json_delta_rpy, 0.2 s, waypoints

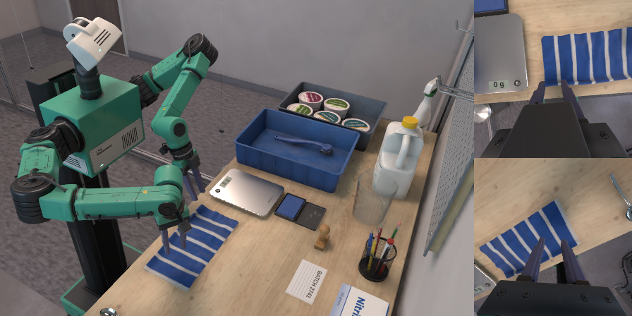R 473 -172 988, 0 0 -100, -57 -82 0, 33. L 405 40 986, 34 0 -94, 0 -100 0, 33. Camera 936 -700 1807, -38 71 -60, 87 49 3

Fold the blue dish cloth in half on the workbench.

{"right": {"position": {"x": 0.6, "y": 5.2, "z": -0.2}, "rotation": {"roll": -0.1, "pitch": 0.1, "yaw": 1.0}}, "left": {"position": {"x": 0.0, "y": -0.3, "z": 0.0}, "rotation": {"roll": 0.0, "pitch": 0.0, "yaw": 0.1}}}
